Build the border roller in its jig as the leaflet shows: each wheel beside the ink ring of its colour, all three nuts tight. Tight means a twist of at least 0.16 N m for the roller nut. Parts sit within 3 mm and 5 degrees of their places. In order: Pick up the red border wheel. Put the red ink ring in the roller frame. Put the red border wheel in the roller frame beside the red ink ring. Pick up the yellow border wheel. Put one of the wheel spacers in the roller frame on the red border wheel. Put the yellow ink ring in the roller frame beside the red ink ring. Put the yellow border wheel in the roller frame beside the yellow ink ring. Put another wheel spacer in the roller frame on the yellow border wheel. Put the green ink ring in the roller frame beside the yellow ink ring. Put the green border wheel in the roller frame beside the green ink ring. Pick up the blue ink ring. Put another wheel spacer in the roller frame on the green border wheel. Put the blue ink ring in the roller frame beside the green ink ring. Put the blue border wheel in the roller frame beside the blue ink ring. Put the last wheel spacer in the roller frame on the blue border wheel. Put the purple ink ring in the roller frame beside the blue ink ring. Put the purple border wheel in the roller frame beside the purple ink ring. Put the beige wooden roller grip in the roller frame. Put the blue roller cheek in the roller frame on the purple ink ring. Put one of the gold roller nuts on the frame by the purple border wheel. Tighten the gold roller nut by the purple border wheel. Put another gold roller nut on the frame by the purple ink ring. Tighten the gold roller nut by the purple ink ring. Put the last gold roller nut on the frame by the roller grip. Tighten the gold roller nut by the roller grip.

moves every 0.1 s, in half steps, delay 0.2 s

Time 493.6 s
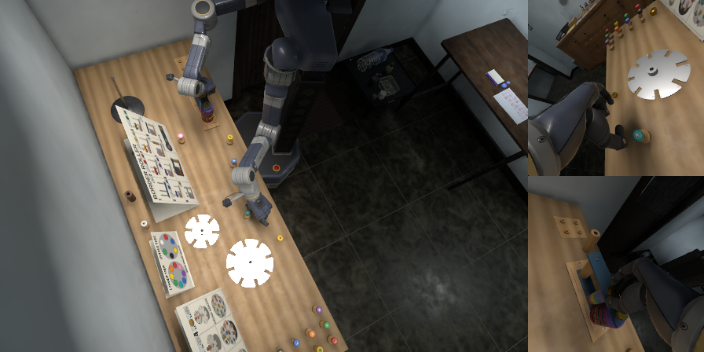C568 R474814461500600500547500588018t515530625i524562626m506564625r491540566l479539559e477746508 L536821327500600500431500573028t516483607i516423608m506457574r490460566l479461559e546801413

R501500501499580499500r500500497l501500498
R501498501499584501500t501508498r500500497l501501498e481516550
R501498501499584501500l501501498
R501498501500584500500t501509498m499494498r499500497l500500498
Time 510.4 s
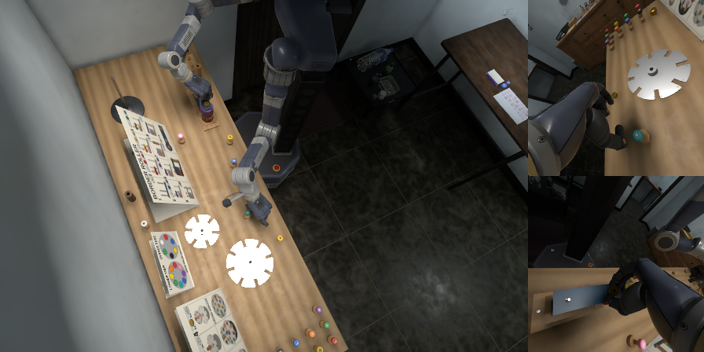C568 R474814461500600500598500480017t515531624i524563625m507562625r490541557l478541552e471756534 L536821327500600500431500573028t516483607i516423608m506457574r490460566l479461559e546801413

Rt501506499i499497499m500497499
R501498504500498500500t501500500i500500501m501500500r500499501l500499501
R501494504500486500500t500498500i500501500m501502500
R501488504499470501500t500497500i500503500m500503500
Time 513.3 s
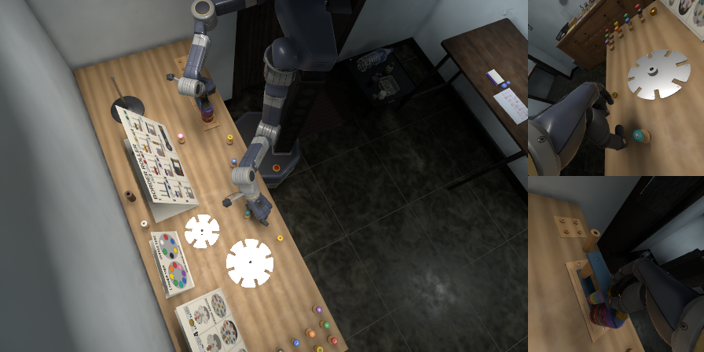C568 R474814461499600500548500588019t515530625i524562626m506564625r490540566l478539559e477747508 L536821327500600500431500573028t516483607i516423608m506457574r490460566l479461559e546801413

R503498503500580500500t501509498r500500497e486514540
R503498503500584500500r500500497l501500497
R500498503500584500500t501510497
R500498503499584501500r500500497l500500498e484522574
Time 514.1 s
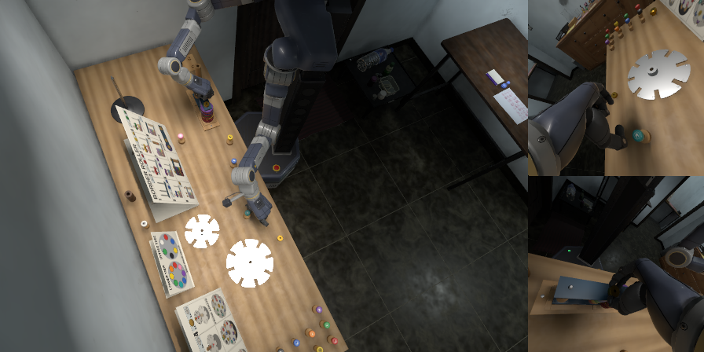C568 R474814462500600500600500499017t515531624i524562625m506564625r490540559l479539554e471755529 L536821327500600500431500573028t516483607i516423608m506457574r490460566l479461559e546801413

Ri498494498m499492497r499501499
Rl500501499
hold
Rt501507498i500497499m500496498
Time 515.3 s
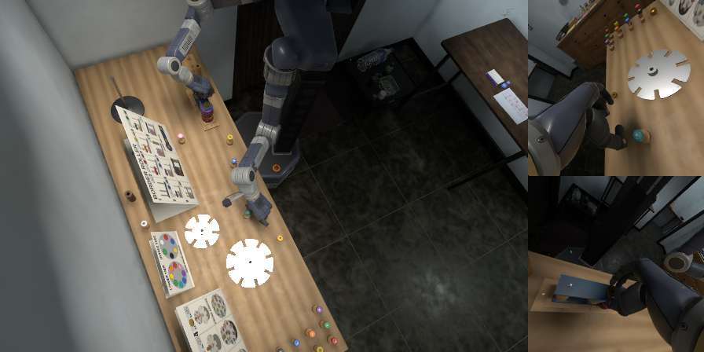C568 R474812461500600500596500527029t515525624i524568625m507569626r491541558l479540553e472750520 L536821327500600500431500573028t516483607i516423608m506457574r490460566l479461559e546801413

R503502503501414501500l500499504e519476447
R501508501501422501500r500500502
R501514501500436500500r500500502
R504514502500458500500r500500502l500500501
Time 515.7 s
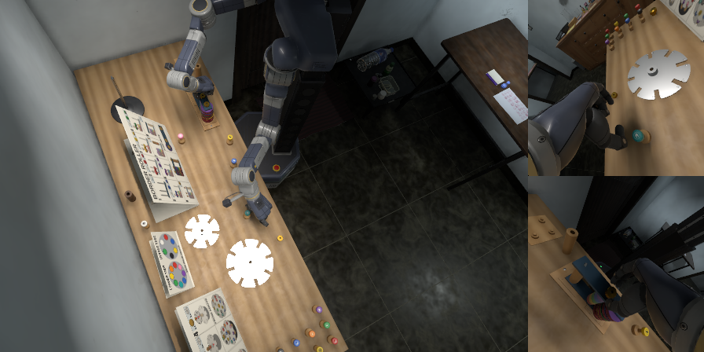C568 R474812462500600500560500580032t515524624i524570625m507571626r490540562l479539558e476746509 L536821327500600500431500573028t516483607i516423608m507457574r490460566l479461559e546801414

R504506502500482500500m499499500r500500502
Rr500500502
hold
hold
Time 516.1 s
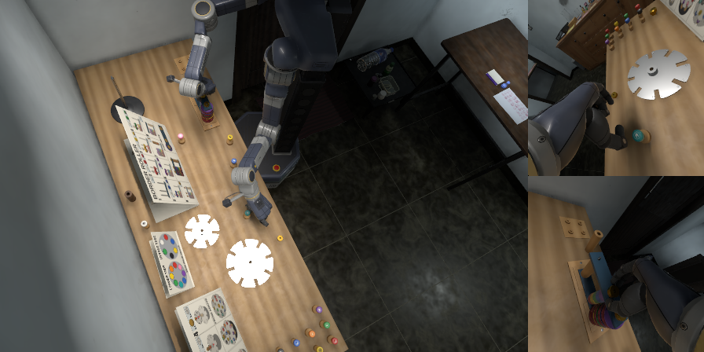C568 R474814461500600500537500593032t515524624i524570625m507571626r490540565l478539559e477746507 L536821327500600500431500573028t516483607i516423608m506457574r490460566l479461559e546801414

R501500501t500505500i500495500m500494500
R501500501499504501500
R503500503499506501500t500505500i500495500m500494500
R503498503500506500500t500505500i500495500
R500498503500506500500t500504500i500495500m500500499
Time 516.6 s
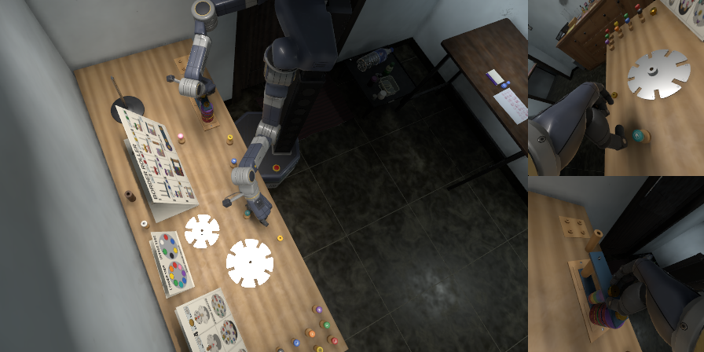C568 R474814461500600500539501592022t515528624i524565625m506565626r490540566l478539559e477746507 L536821327500600500431500573028t516483607i516423608m506457574r490460566l479461559e546801414

R501500501500508500500t500500499i500499500m500498499
R501500501500520500500t501505498i500498499m500495498r500500499
R501500501500538500500t501510497i499496498m500492498r500500497l501501498
R501500504500560500500i499495498m500494498l501501497e492508521
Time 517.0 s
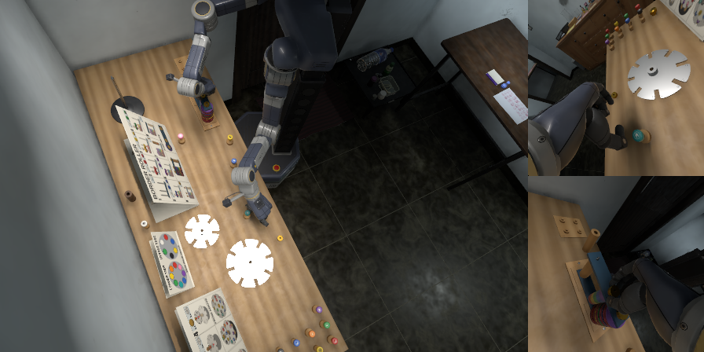C568 R474814461500600500544500590020t515530624i524564626m506564625r490540566l478539559e477747507 L536821327500600500431500573028t516483607i516423608m506457574r490460566l479461559e546801414

R501498504500576500500t501508498r500500497
R500498503500582500500t502509498i499495499r500500497l501501498
R500500503497584500500t502511497m500494498l501501498e481520559
R500500503499584501500t502512496i499494498m500493497r500500497l500500498
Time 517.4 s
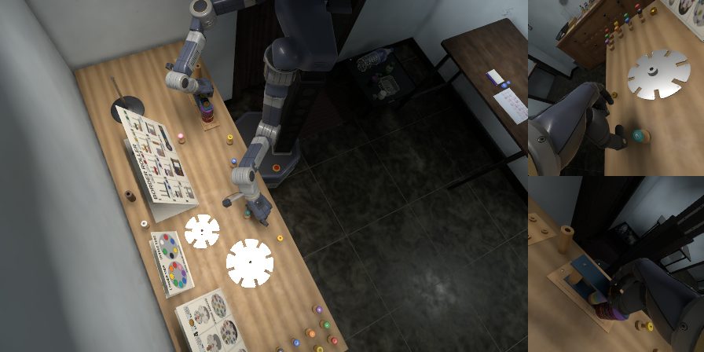C568 R474814461500600500582500558017t514531624i524563625m506563625r490540562l479540556e475749512 L536821327500600500431500573028t516483607i516423608m506457574r490460566l479461559e546801413

R503498503500582500500t502512496i499493498l500500498
R503498503499570499500r500501497l500500498
R501498504499552499500t502512497l500501498e495514554
R501498501500528500500
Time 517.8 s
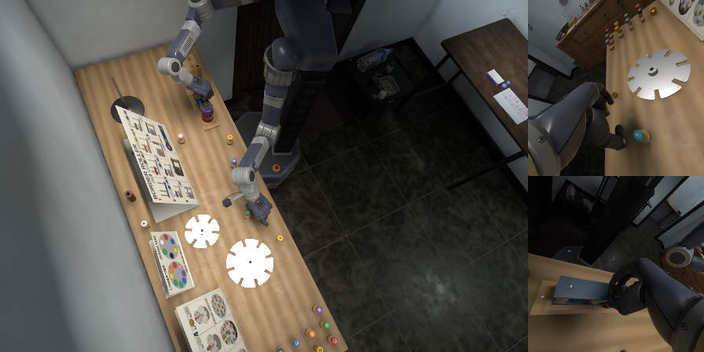C568 R474814462500600500600500499017t515531624i524563625m506563625r490540559l479540554e472754527 L536821327500600500431500573028t516483607i516423608m507457574r490460566l479461559e546801413

R501498501499510501500r500501498l500501498
hold
hold
R503498503500496500500t501509497i499495498m500495498r500501500
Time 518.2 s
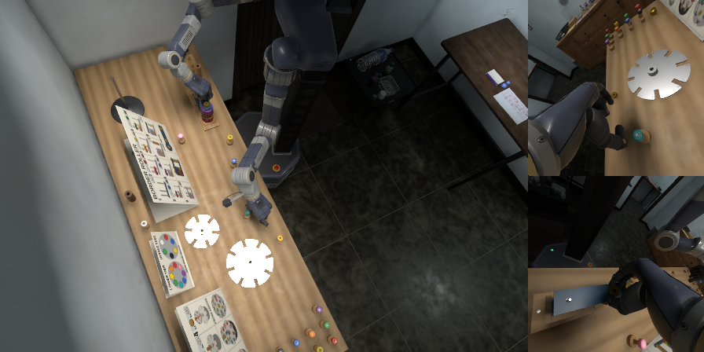C568 R474814462500600500598500480017t515531624i524563625m506563625r490541557l478541551e471757535 L536821327500600500431500573028t516483607i516423608m506457574r490460566l479461559e546801413

R503496503500492500500t500503499i499498499m500498499r500500501
R501490501500478500500t500499500i500501500m500501500l500500501
R500484503501460501500t500498500i500502500m500502500
R503484503501440501500t500497500i500503500m500503500
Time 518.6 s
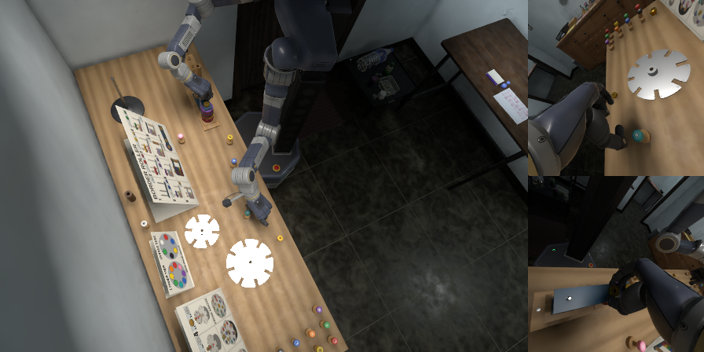C568 R474814462500600500599500488018t516531624i524564625m506564625r490542557l478541551e471756532 L536821327500600500431500573028t516483607i516423608m506457574r490460566l479461559e546801413

R503490503500422500500t500496500i500504500m500503500e509468427
R503496503500414500500t500495500i500505500m500505499r500500502l500500501e514470424
R503496500500414500500m500504500l501497503
R503498500500414500500r500499506l501499503
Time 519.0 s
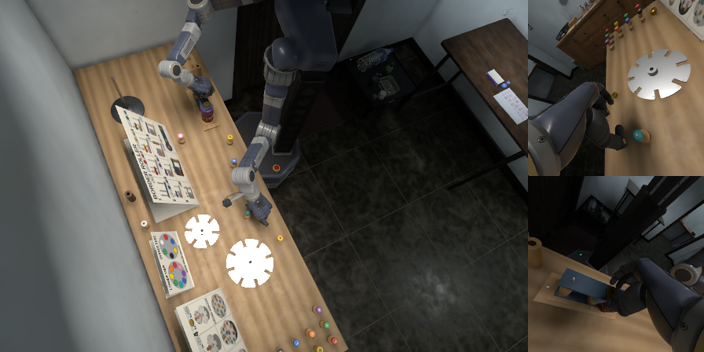C568 R474812462500600500590500543027t515526624i524568625m506568625r490541558l478541552e473750518 L536821327500600500431500573028t516483607i516423608m507457574r490460566l479461559e546801413

R503504503500416503500r500499504l501498504e514478457
R504510504500428503500i499500500l501499503
R504514502500446500500r500500502l500499503
R504510502501470499500
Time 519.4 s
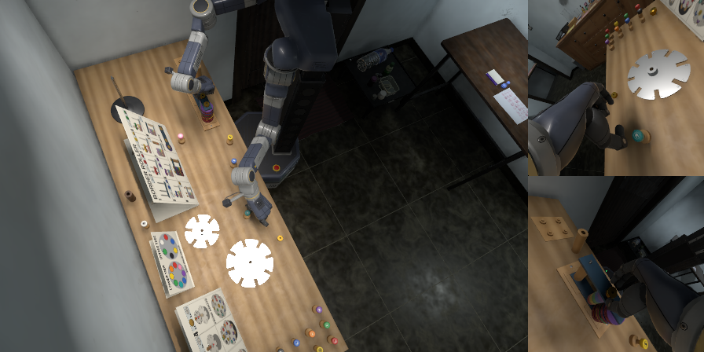C568 R474813462499600499549501587031t515524624i524570625m506570625r490540563l479539556e476746509 L536821327500600500431500573028t516483607i516423608m506457574r490460566l479461559e546801413

R503504503500490500500r500500502
Rr500500502l500500501
Rl500500501
hold
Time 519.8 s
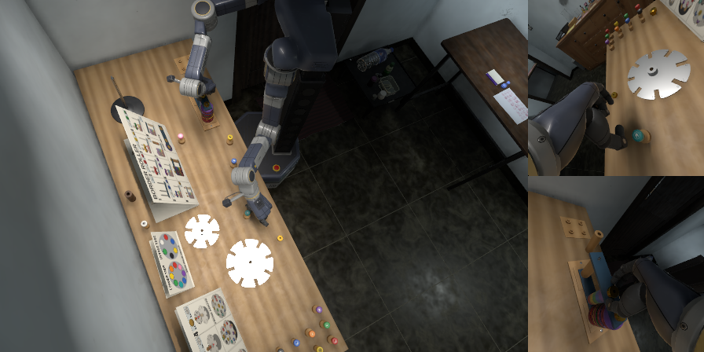C568 R474814462500600500536500593031t515524624i523570625m506570625r490540565l479539558e477746507 L536821327500600500431500573028t516483607i516423608m506457574r490460566l479461559e546801413

hold
R501500501500502500500t500503500i500496500m500495500
R500500500500504500500
R500500500500506500500t500503501i500496501m500495500
R501498501500506500500t500503501i500496501m500495500
